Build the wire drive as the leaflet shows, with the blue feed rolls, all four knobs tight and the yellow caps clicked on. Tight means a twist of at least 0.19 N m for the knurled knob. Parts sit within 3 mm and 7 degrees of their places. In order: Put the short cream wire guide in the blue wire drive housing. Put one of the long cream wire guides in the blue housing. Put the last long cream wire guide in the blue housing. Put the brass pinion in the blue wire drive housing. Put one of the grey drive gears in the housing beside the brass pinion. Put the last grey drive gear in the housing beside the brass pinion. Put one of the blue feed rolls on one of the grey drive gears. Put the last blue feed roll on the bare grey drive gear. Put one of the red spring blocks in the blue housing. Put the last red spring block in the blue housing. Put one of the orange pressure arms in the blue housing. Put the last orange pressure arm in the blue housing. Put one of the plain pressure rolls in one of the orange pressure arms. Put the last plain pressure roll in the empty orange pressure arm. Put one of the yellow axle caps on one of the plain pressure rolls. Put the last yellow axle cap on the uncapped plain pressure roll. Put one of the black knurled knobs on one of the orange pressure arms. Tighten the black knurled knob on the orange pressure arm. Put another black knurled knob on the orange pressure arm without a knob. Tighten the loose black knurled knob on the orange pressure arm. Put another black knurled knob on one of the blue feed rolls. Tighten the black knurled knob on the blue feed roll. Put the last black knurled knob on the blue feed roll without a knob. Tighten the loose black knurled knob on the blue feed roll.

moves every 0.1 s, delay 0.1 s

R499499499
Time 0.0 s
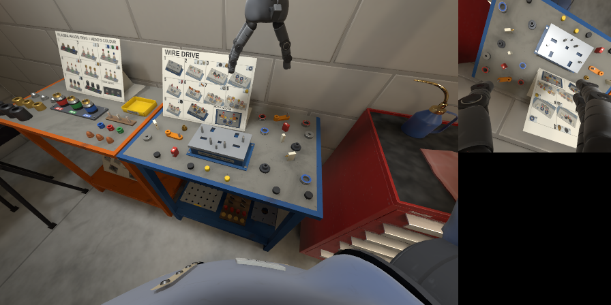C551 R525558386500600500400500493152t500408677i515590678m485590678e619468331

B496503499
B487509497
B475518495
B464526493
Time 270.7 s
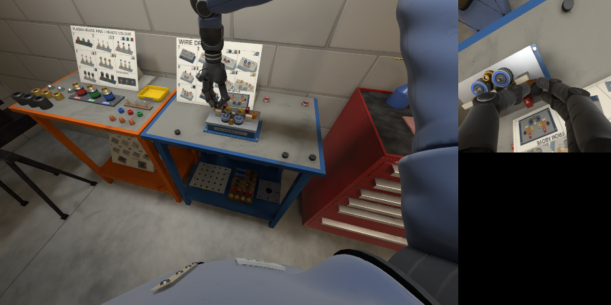C551 R487606406500600500430500571014t500481675i515513676m485522679e582490360

R483488491500484500500t500502500i500499499
R468495483501470499500t500495501i500509501m500504500e472490499
R455499477501459499500t500491501i500513502m500507500e460487498
R448500474500452500500t500491501i500512502e455487497
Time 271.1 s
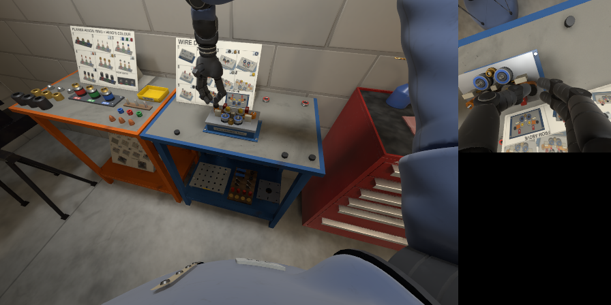C551 R480601403500600500415500553014t500481675i515515676m485522678e576486359

R446503473500448500500t500494501i500507501e453489497
R446509473500448500500m500501500e450493497
R446521475500450500500e448500499
R449532478500453501500i500501500e449509502
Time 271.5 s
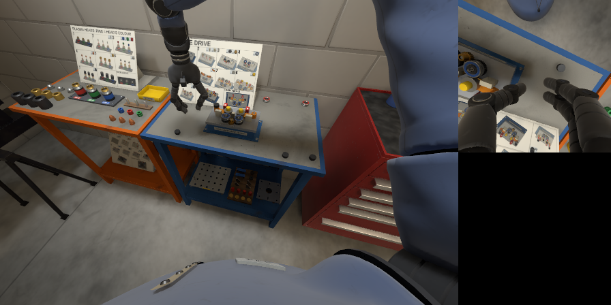C551 R459603393501600500402501482033t500472676i515526678m485528678e556480357

R461534484500464501500e461514504
R476529489500476501500e474514504
R489520494500488501500
R498512498
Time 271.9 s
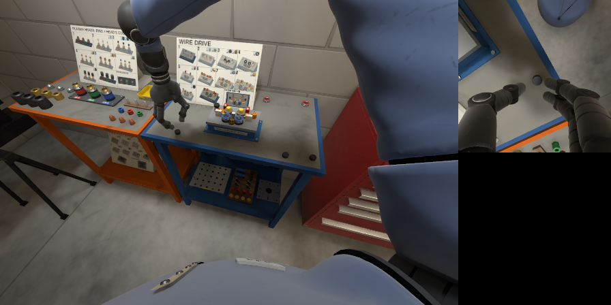C551 R442617386501600500425501434033t500472677i515527678m485528678e538483357

hold
R500500499
hold
hold
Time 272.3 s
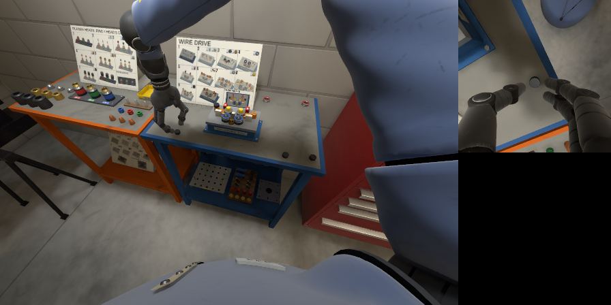C551 R442620385500600500427500432033t500472677i515527678m485528678e537485358

R500504499
R501510499
R501514500
R500514501
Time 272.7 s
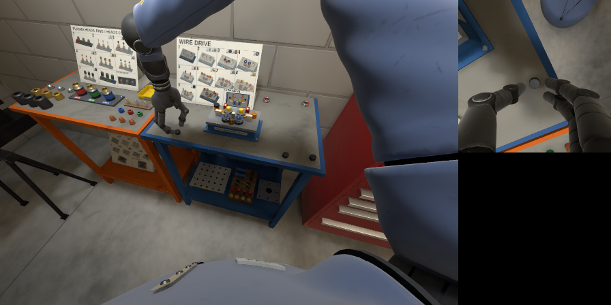C551 R442622385500600500427500432033t500472677i515527678m485528678e538487359

R499511500
R499506499
R499502498
R500500498
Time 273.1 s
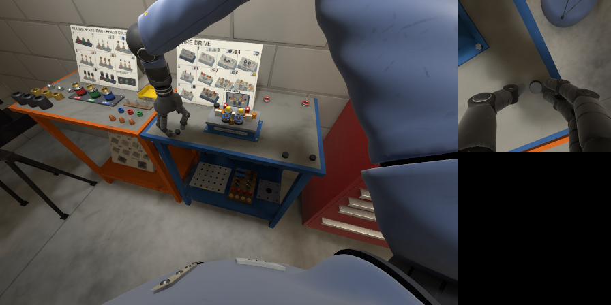C551 R442627386500600500427500432033t500472677i515527678m485528678e537490360

hold
hold
Rt500504500i500497500m500495499
Rt500505500i500496500m500494499
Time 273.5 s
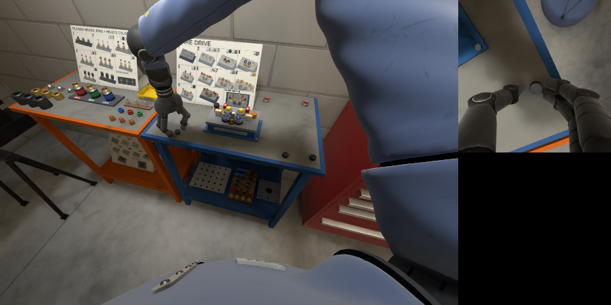C551 R442628386500600500427500432033t500472677i515527678m485528678e537490361

Rt500505500i500496500m500494500
Rt500505500i500496500m500495500
Rt500505500i500496500m500496500
Rt500505500i500496500m500495500
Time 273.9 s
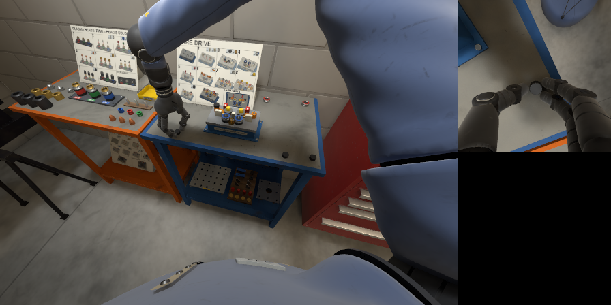C551 R442628386500600500427500432021t500478677i515522678m485521678e537490361

Rt500505500i500496500m500495500
Rt500499500i500501500m500495500
Rt500504498i500498499m500498499
Rt500509496i500494498m500495498
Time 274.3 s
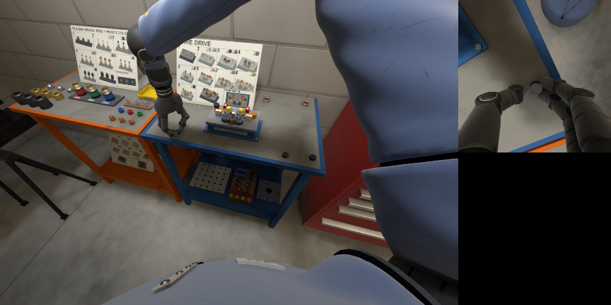C551 R442628386500600500427500432017t500480677i515521678m485517678e537490361

Rt500512496i500492498m500495498
Rt500510497m500494498
Rt500509497i500491497m500493497
Ri500490497
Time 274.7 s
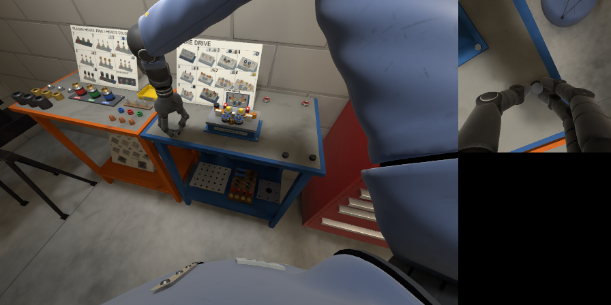C551 R442628386500600500427500432013t500483676i515521678m485517678e537490361

Rt500509496
Rt500510496
Ri500490497
Rm500493498
Rt500511496
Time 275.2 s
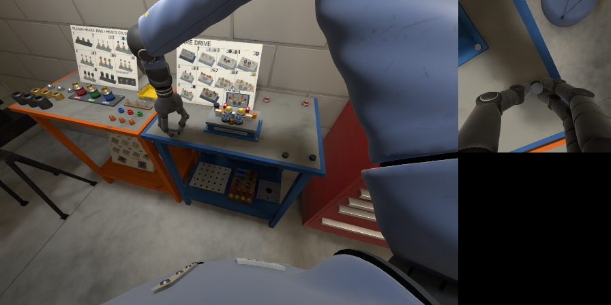C551 R442628386500600500427500432012t500483676i515520678m485516677e537490361

Ri500489496m500492497
hold
hold
R499497499t500512495
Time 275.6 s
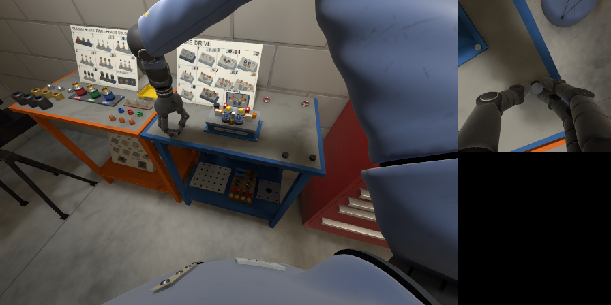C551 R442628386500600500427500432012t500483676i515520678m485516677e537490361

R499494499i500488496m500492497
R500488498e501493497
R500483498m500491497e502490495
R499477499e502488494
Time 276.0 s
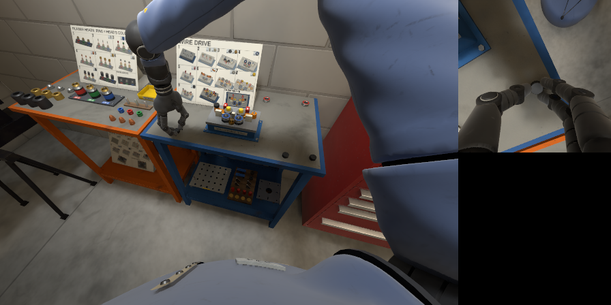C551 R443625385500600500427500432012t500483676i515520678m485516677e538489360

R498475499e502488494
R499478500
R500487500
R499494500
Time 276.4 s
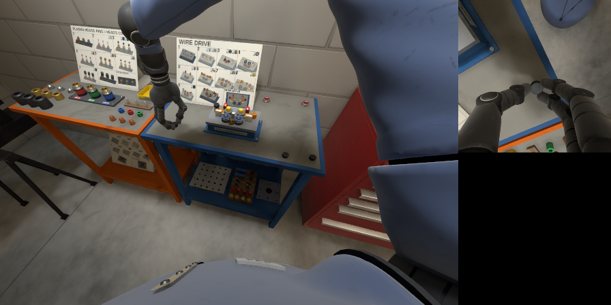C551 R442616386500600500427500432012t500483676i515520678m485516677e539483357

hold
hold
hold
R507495499500494500500
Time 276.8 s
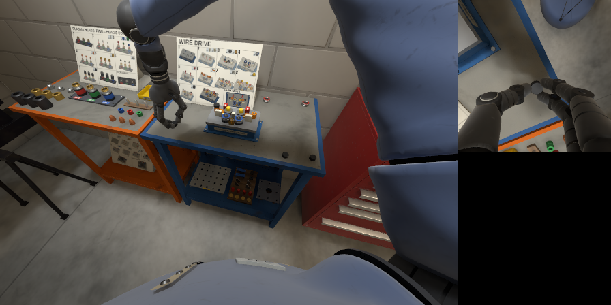C551 R442615386500600500427500432012t500483676i515520678m485516677e539482357

R517489500500485500500
R533479503500473501500
R546471504499462500500e536467482
R551465506499456500500e536461476
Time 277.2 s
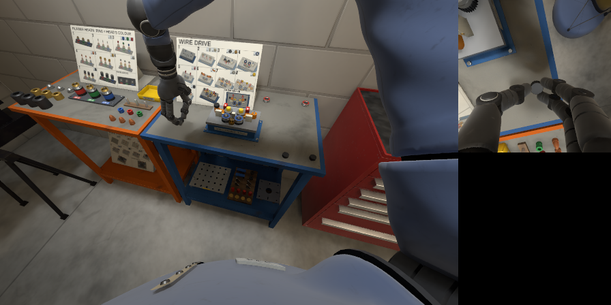C551 R453609387499600500449500414012t500483676i515520678m485516677e546477354

R549466505499455500500e533463474
R549475505499454500500e530470476
R550487504499454499500e526477479
R550494505499455499500e523481482
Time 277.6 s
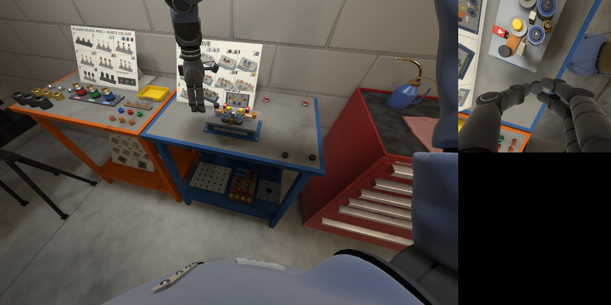C551 R474598390499600499514499401012t500483676i515520678m485516677e561461344

R550497505500456499500e521483483
R549498504500456499500e518484483
R548498504500456499500e516485483
R547498504500456499500e514485483
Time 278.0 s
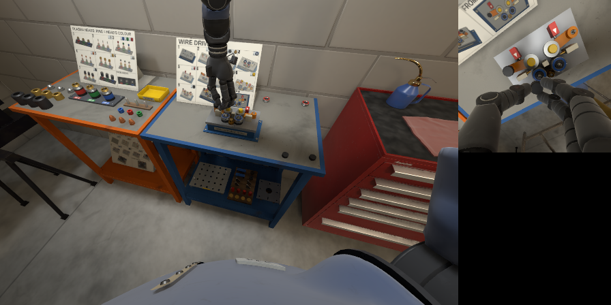C551 R492597391501600498565498424012t500483676i515520678m485516677e571452335

R547498503500457499500e513486483
R547498502500457499500e517490485
R546499502500458499500e528500493
R541503502500462499500e535509501
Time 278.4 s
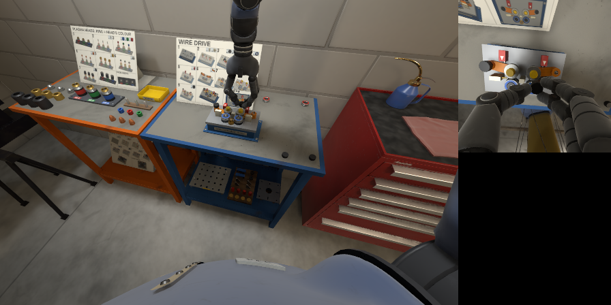C551 R515597393502600499599498486012t500483676i515520678m485516677e578446327

R530510502500473499500e528514508
R517515502500484498500e517516512
R505514501500493498500e510516514
R500508500501498499500e507513511
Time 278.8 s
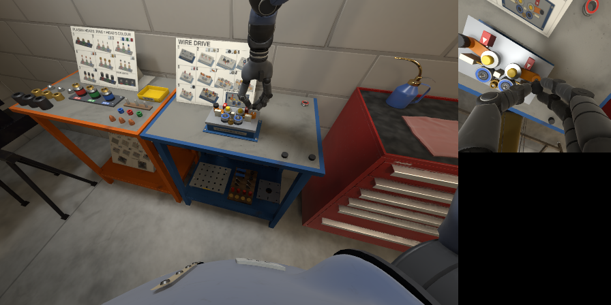C551 R526602395503600500598497521012t500483676i515520678m485516677e589450328

R499503499
hold
R499498499
hold
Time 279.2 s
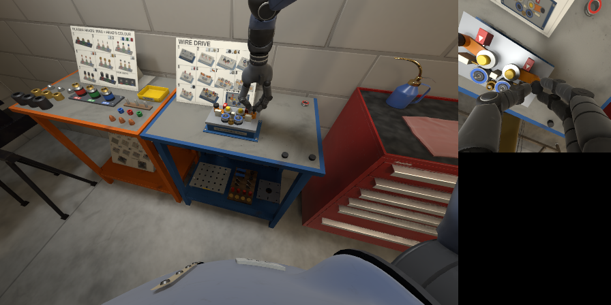C551 R527604395504600501598496521012t500483676i515520678m485515677e592453331

hold
R499500500e502507506
R498501500499500499500e505510508
R498501500e507512509
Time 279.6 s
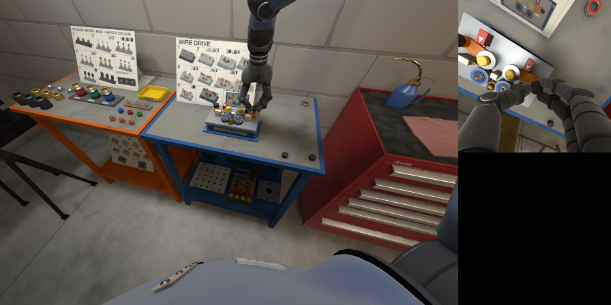C551 R527604395504600501598496521012t500483676i515520678m485515677e592454331

R499501500e508512509
R499502499e509512509
R499503499e509512508
R498504498e509513509
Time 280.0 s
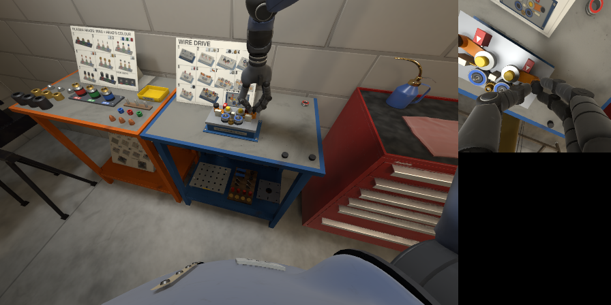C551 R527605395504600500598496521012t500483676i515520678m485515677e595458334

R498504498e509513509
R498503499
R499500499
hold
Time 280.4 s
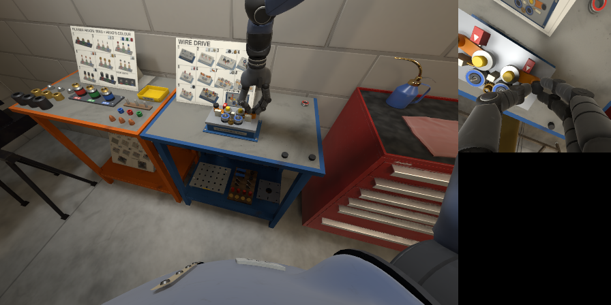C551 R526607395505600500598496521012t500483676i515520678m485516677e598462337

hold
R498500500500508500500i500487495m500492497e511517510
R498500500499518499500e521533518
R499500501499526500500e528544522
R499500501500532500500e527542519
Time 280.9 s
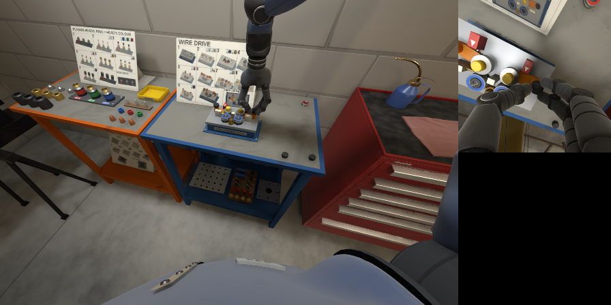C551 R526607395505600499599495509011t500484676i515520678m485516678e602468340

R500498501501540502500
R501497502503546504500
R502495501503547503500e521515499
R502494501502546501500e511510500
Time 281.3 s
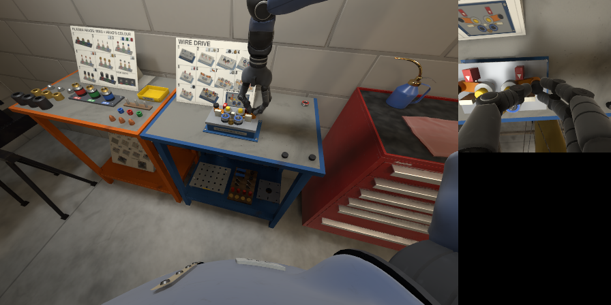C551 R526607396501600499590499456012t500483676i515519677m485516678e614481344

R501495501500547500500e507511503
R501495501500549500500e507511503
R501495500500550500500i500490496m500491496e506511503
R499496499500550500500i500494498m500486494e505512504
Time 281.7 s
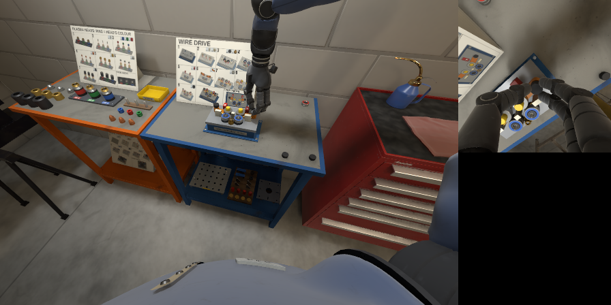C551 R527606396500600500541500409012t500483676i515516676m485519679e617485344

R497497499500550500500t500514494i500496499m500484494e505513505
R494498499501551500500
R491498501501551501500e505513505
R489498503502552501500t500505498i500501501m500481494e505513504
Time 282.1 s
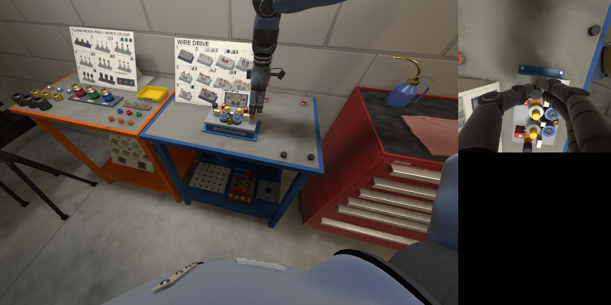C551 R529606396501600499471499404006t500490674i515510674m485526680e618489346

R487499506502553502500t500499501i500502501m500484495e505513504
R495503501500553500500t500501500i500501501e508514503
R499503499501552501500t500502500e510515502
R499504499501551501500m500493498
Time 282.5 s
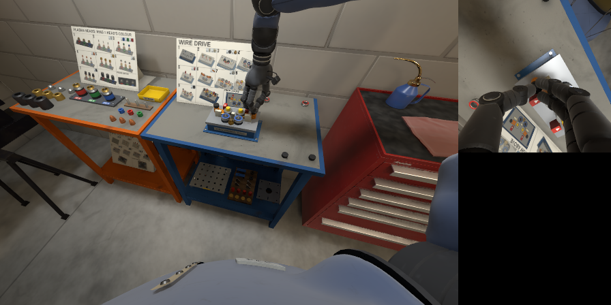C551 R529605396501600500414501448000t500491673i515510675m485516677e621493347

R499504499501551501500t500501500i500501500m500494498e507514503
R499504500500551500500t500500501i500502501m500495499e505512503
R499504499500550500500t500499501e505513503
R499504499500550500500i500503501m500496499e505513503
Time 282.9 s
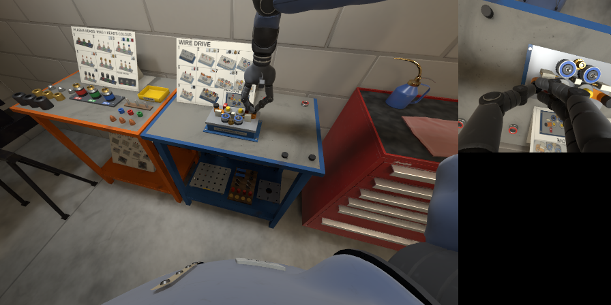C551 R528605396500600500402500520000t500491673i515511675m485516677e622497348

R500504499501549500500t500498501i500503501e501497498
R499504499501548500500m500497499e499494498
R499502499500546500500i500503501e498493498
R499498499500545500500m500496499e493478492
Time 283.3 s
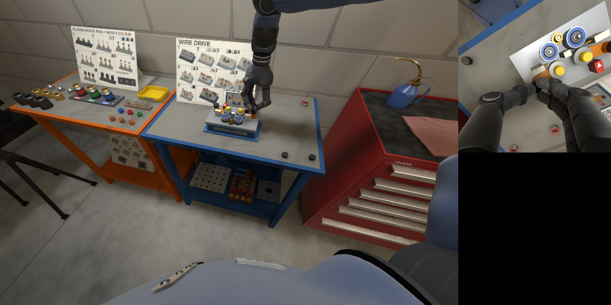C551 R528604395500600500439500579001t500490673i515512676m485515677e622496348

R500495499500537500500t500500501i500501500e493475490
R500494498500520500500i500499500m500496499e497487494
R500496498500506500500t500494503i500502502m500503502
R499498499501501500500
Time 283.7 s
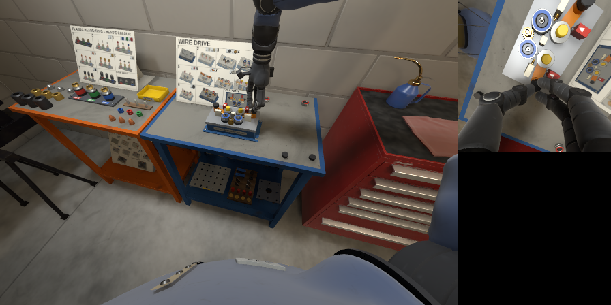C551 R528603395500600499484501599001t500490674i515514676m485512676e620488345

Rt500494502
hold
R499498499500495500500
R499497499500482500500
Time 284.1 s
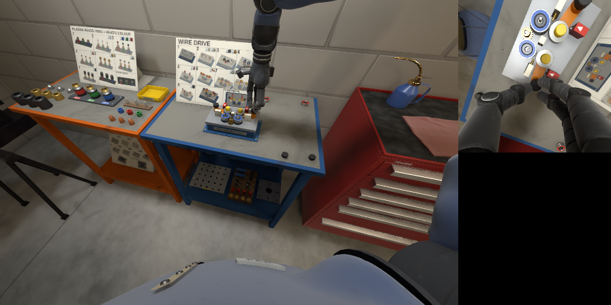C551 R528603395500600500485500599009t500483677i515515678m485515678e620488344

R500497499500469500500e498494498
R500497499500459500500
R500498499500454500500e496492497
R499499500500452500500
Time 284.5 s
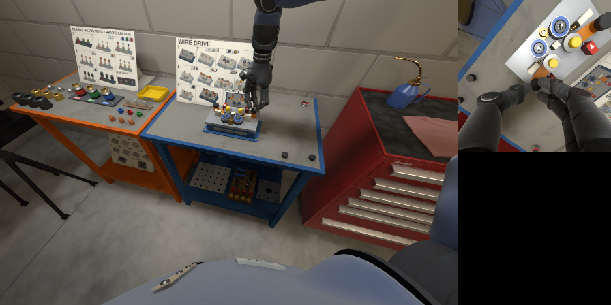C551 R528603395500600500448500585010t500483677i515516678m485515678e619485343

R500499500500451500500e495492498
R500499500500451500500
R499498500501452500500e495491497
R499498501501452500500
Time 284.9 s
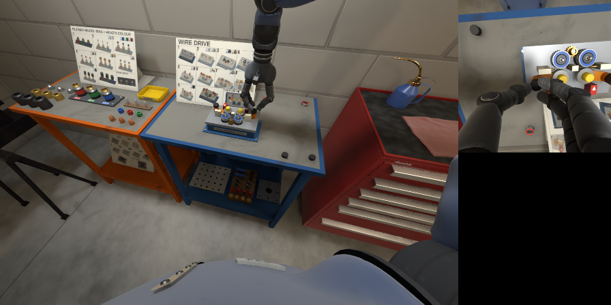C551 R528603395500600500405500530010t500483677i515516678m485515678e617481342

R499497501500451500500e493490497
R499499500500451500500
R498498500501451500500e492490497
R499499501501450500500
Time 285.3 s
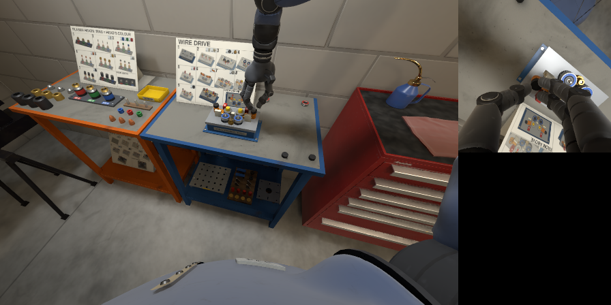C551 R528602396500600500405500469010t500483677i515516678m485515678e614477340

R498499500500449500500e491490497
R498499499500449500500
R497498499501449500500e490488496
R497498498500450500500
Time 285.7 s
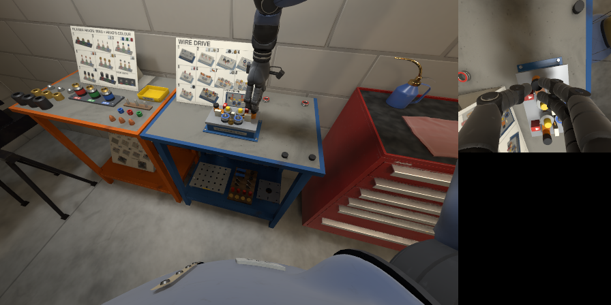C551 R528603397499600500459500409010t500483677i515516678m485515678e611471338

R498498498500450500500
R498499499500449500500e490489495
R498499499501449500500
R497498498501449500500e488488495
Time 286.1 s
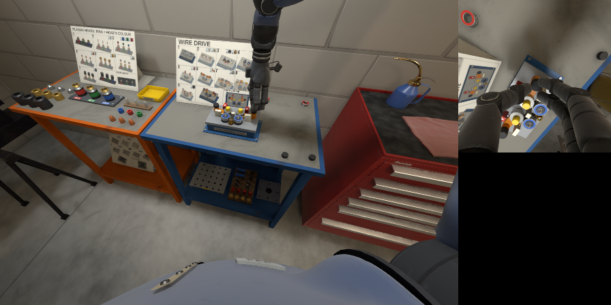C551 R527603397500600499532500405010t500483677i515516678m485515678e606466336

R498498497500449500500
R498499497500450500500e488489495
R498499498500450500500
R499499497500449500500
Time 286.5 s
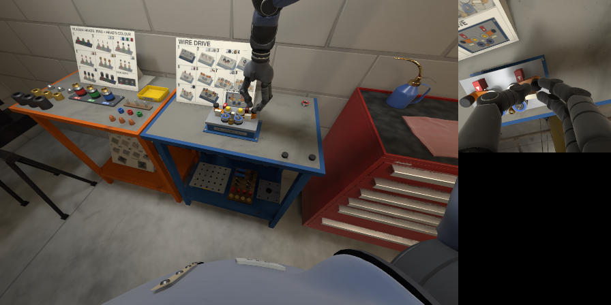C551 R527602396500600500588500452010t500483677i515516678m485515678e601460334

R499498497500449500500e488489495
R500498498500450501500
R500498498500451500500e487489494
R500499498500452500500e491493496
